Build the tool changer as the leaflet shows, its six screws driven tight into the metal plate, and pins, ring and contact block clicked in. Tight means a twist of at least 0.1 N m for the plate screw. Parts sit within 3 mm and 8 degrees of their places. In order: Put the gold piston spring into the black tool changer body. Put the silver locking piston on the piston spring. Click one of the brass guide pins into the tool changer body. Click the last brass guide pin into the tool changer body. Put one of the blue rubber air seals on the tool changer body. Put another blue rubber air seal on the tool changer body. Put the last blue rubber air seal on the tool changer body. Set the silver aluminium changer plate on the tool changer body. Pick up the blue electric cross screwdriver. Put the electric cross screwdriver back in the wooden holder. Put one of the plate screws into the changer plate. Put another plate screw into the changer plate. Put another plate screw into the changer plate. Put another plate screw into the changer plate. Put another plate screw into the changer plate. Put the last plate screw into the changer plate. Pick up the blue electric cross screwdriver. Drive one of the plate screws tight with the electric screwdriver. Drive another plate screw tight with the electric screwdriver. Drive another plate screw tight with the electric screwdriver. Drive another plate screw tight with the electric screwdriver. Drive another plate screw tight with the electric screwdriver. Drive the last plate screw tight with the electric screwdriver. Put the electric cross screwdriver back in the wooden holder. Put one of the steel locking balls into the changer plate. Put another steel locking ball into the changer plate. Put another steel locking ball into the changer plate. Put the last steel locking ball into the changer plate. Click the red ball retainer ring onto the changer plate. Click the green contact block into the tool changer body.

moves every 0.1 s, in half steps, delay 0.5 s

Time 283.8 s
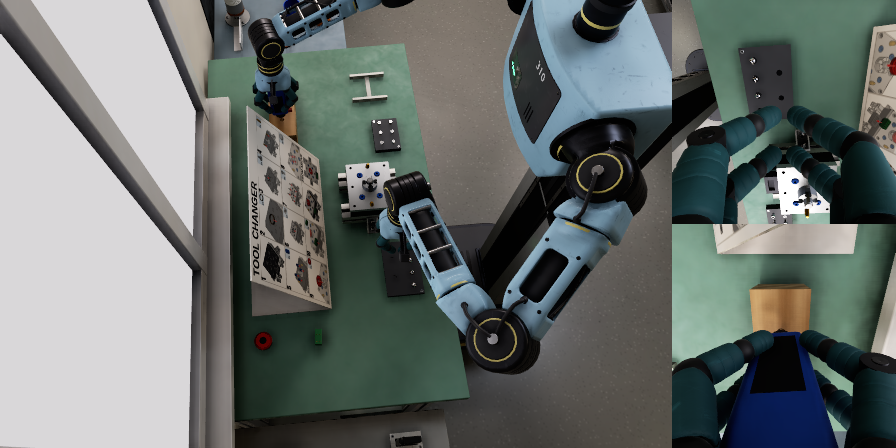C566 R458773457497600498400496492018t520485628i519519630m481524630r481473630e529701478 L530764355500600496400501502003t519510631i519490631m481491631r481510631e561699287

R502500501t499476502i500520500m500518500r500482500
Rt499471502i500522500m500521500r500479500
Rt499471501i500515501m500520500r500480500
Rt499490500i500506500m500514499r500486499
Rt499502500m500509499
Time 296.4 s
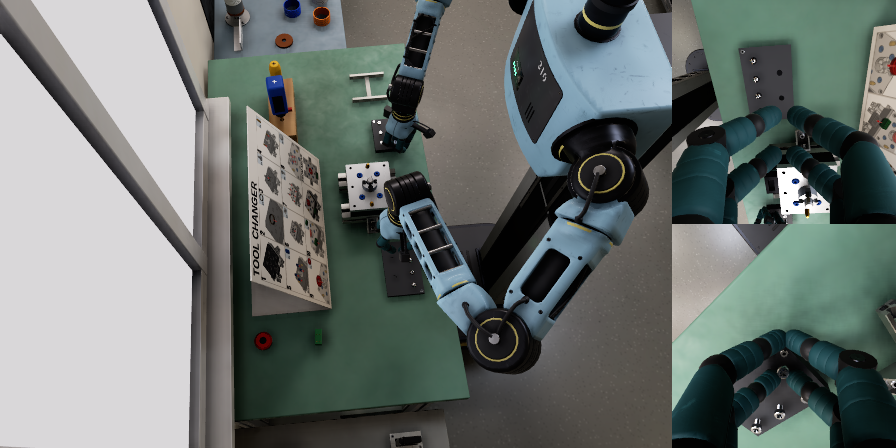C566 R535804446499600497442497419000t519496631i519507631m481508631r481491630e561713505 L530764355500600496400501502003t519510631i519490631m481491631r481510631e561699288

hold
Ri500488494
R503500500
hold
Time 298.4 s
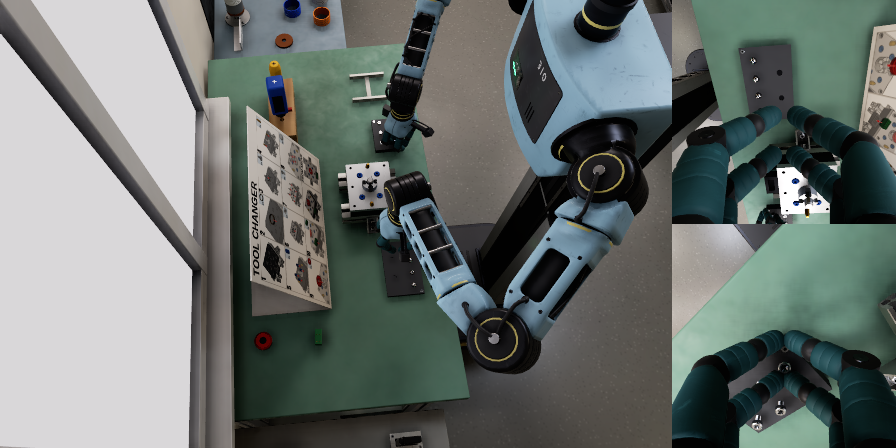C566 R535803446499600497442497419007t519488631i519511630m481511630r481489630e561712506 L530764355500600496400501502003t519510631i519490631m481491631r481510631e561699288

hold
R506502495
R510502493
R514502491500498500500
R513502492
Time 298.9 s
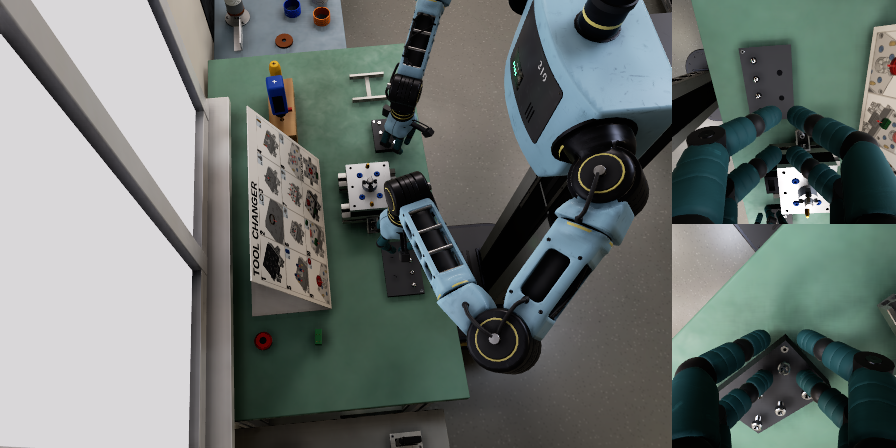C566 R534803446499600497442497419020t519482631i519518631m481518631r481483631e561712506 L530764355500600496400501502003t519510631i519490631m481491631r481510631e561699288

R513502492r500499500
R512502494
hold
R507502498r500498501
hold
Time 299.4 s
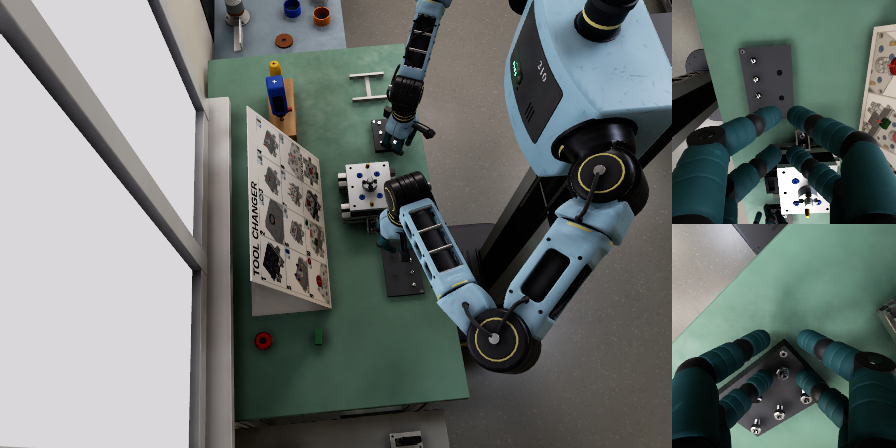C566 R536804445499600497442497419020t519482631i519518631m481518631r481483631e561713505 L530764355500600496400501502003t519510631i519490631m481491631r481510631e561699288

Rr500498501
hold
Rr500497501
hold
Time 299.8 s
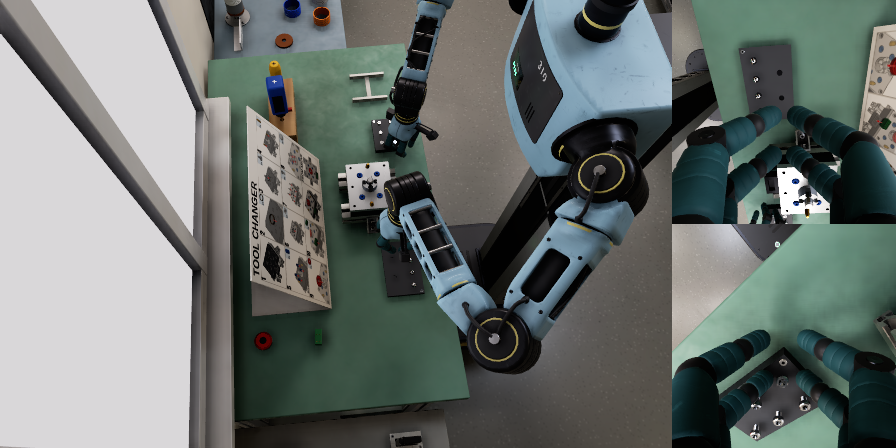C566 R537804444499600498442497418020t519482631i519518631m481518631r481483630e561714505 L530764355500600496400501502003t519510631i519490631m481491631r481510631e561699288

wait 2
R502502501r500497502
R500500503
R499500504
R498500506
Rr500496501
R499502504
hold
R500502503
hold
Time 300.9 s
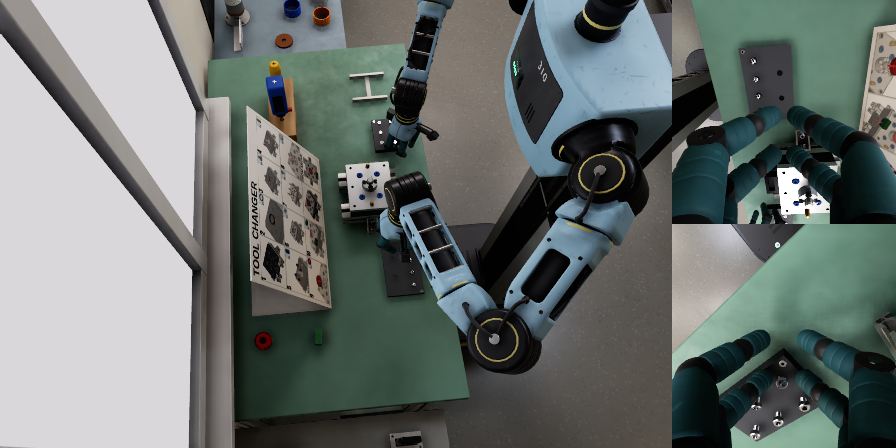C566 R537804444499600498442498418020t519482631i519518631m481518631r481483631e561713505 L530764355500600496400501502003t519510631i519490631m481491631r481510631e561699288

hold
Rt500505500i500495500m500496500r500505500
hold
Rt500505500r500506499
Rt500505500i500495500m500496500r500506499
Rt500505500i500495500m500496500r500506500
Rt500505500i500495500m500496500
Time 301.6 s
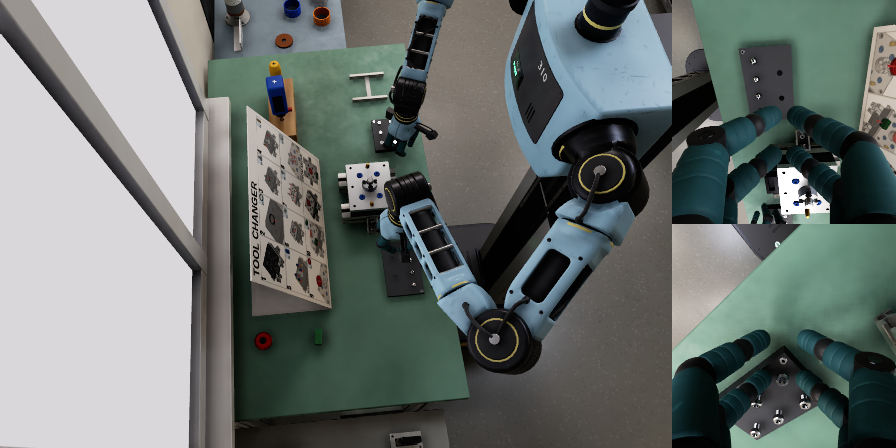C566 R537804444499600498442498418019t519482631i519518631m481518631r481482631e561713505 L530764355500600496400501502003t519510631i519490631m481491631r481510631e561699288

Rt500505500i500495500m500499500r500499500
Rt500505500i500495500m500501500
Rt500501500i500499500m500499500r500502500
Rt500502498i500496498m500494498r500507498
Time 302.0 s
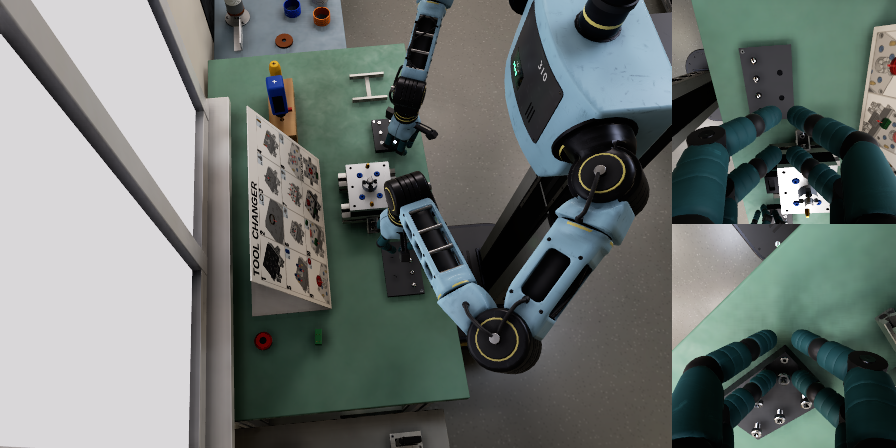C566 R537804445499600498442498418007t519489631i519512631m481513631r481487631e561713505 L530764355500600496400501502003t519510631i519490631m481491631r481510631e561699288

hold
Rt500503499i500495498m500494498r500508498
Rm500494498r500507498
hold
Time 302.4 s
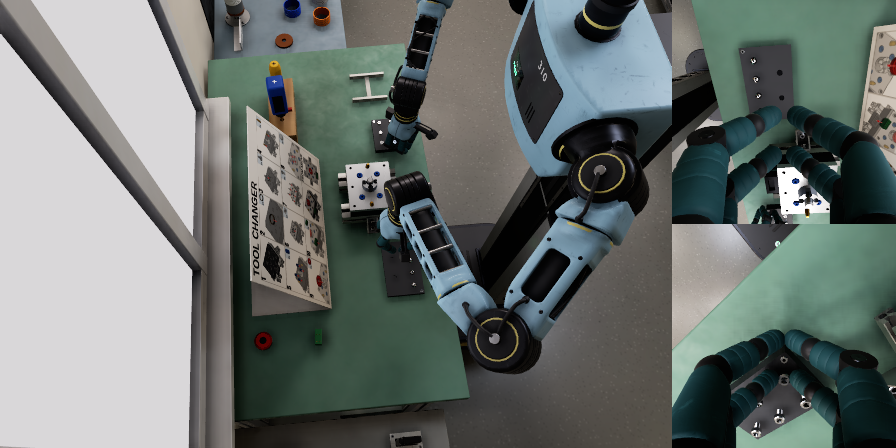C566 R537804445499600498442498418000t519494631i519508632m481512631r481487631e561713505 L530764355500600496400501502003t519510631i519490631m481491631r481510631e561699288

Rt500503499
R500498500
R500496500
R501492498
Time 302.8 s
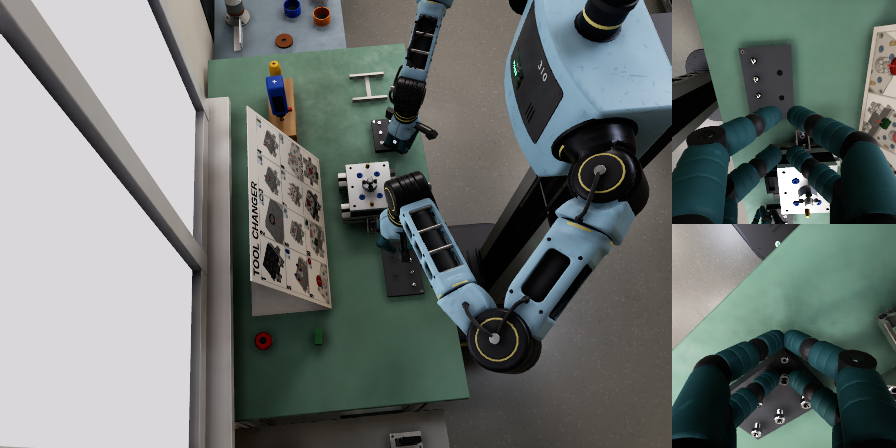C566 R537804445499600498442498418000t519494631i519507631m481512631r481488631e561713505 L530764355500600496400501502003t519510631i519490631m481491631r481510631e561699288

R503486500
R502484501
R502482501
R502484501
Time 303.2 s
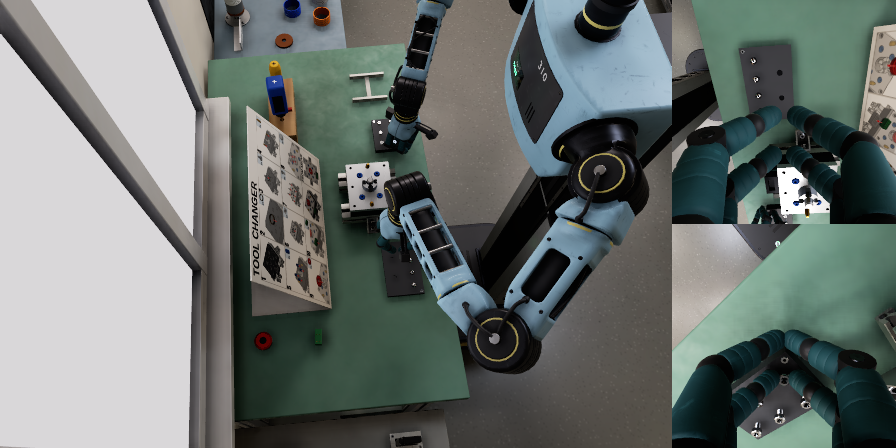C566 R537804445499600498442498418000t519494631i519507631m481511631r481489631e561713505 L530764355500600496400501502003t519510631i519490631m481491631r481510631e561699288

R502486501
R500488500
R501492498
R501494498
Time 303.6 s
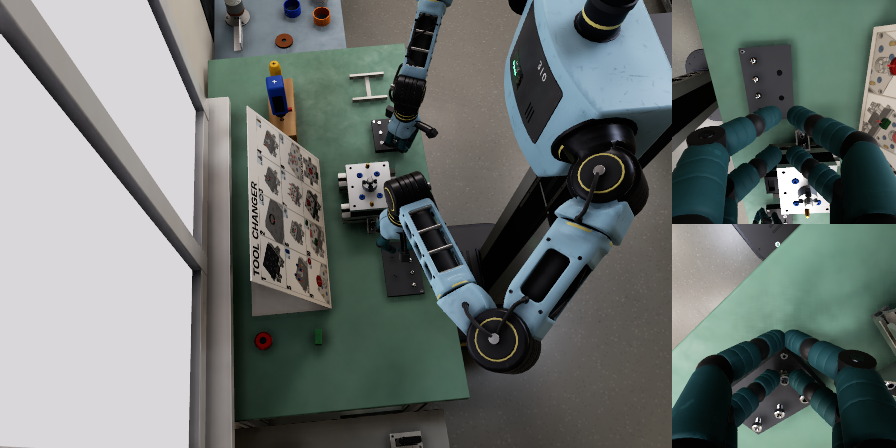C566 R537801445499600497442497418000t519494631i519507631m481512631r481489631e561712506 L530764355500600496400501502003t519510631i519490631m481491631r481510631e561699288

hold
hold
hold
R501492498
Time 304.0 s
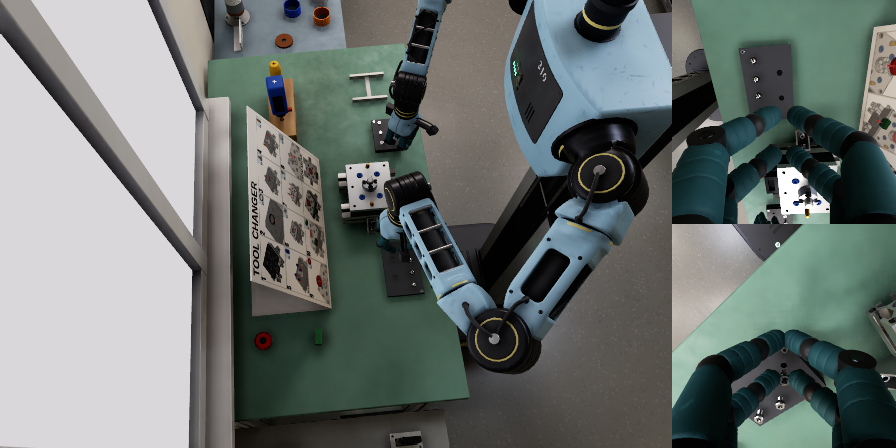C566 R536799445499600497442497418000t519494631i519507631m481512631r481489631e561711507 L530764355500600496400501502003t519510631i519490631m481491631r481510631e561699288

R501482498
R499462494498500499500
R498446489497500498500
R499432484495500494500
